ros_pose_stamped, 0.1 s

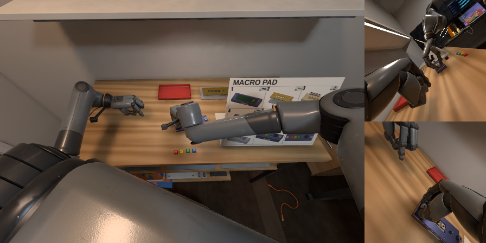R 446 187 42, -1 0 -100, 76 65 -1, 15, tips 17 31 124, 25 63 125, 6 63 124, -13 40 67. L 420 359 66, 25 -47 -85, -40 75 -53, 0, tips 23 -44 81, 23 -47 124, 6 -44 75, -13 -41 67. Head 22 56. Camera 116 26 599, 52 21 -83, 37 -93 0
right_pose: {position: {x: 0.4459, y: 0.1873, z: 0.0422}, orientation: {x: -0.419, y: -0.908, z: 0.002, w: 0.005}}
right_gripper: {position: 0.0153}
right_thumb: {thumb_x: 0.0166, thumb_y: 0.0310, thumb_z: 0.1237}
right_index: {index_x: 0.0249, index_y: 0.0630, index_z: 0.1250}
right_middle: {middle_x: 0.0056, middle_y: 0.0626, middle_z: 0.1243}
right_ring: {ring_x: -0.0131, ring_y: 0.0404, ring_z: 0.0666}
left_pose: {position: {x: 0.4197, y: 0.3589, z: 0.0658}, orientation: {x: -0.235, y: 0.932, z: -0.267, w: 0.068}}
left_gripper: {position: 0.0000}
left_thumb: {thumb_x: 0.0232, thumb_y: -0.0441, thumb_z: 0.0806}
left_index: {index_x: 0.0235, index_y: -0.0469, index_z: 0.1237}
left_middle: {middle_x: 0.0056, middle_y: -0.0440, middle_z: 0.0746}
left_ring: {ring_x: -0.0131, ring_y: -0.0406, ring_z: 0.0669}
head: {pan: 0.382, tilt: 0.978}

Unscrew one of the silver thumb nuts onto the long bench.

right_pose: {position: {x: 0.4454, y: 0.1892, z: 0.0421}, orientation: {x: -0.584, y: -0.811, z: 0.001, w: -0.001}}
right_gripper: {position: 0.0148}
right_thumb: {thumb_x: 0.0167, thumb_y: 0.0308, thumb_z: 0.1238}
right_index: {index_x: 0.0250, index_y: 0.0624, index_z: 0.1250}
right_middle: {middle_x: 0.0056, middle_y: 0.0625, middle_z: 0.1243}
right_ring: {ring_x: -0.0134, ring_y: 0.0409, ring_z: 0.0662}
left_pose: {position: {x: 0.4199, y: 0.3590, z: 0.0657}, orientation: {x: -0.236, y: 0.932, z: -0.267, w: 0.068}}
left_thumb: {thumb_x: 0.0234, thumb_y: -0.0438, thumb_z: 0.0806}
left_index: {index_x: 0.0237, index_y: -0.0463, index_z: 0.1235}
left_middle: {middle_x: 0.0056, middle_y: -0.0436, middle_z: 0.0752}
left_ring: {ring_x: -0.0132, ring_y: -0.0406, ring_z: 0.0668}
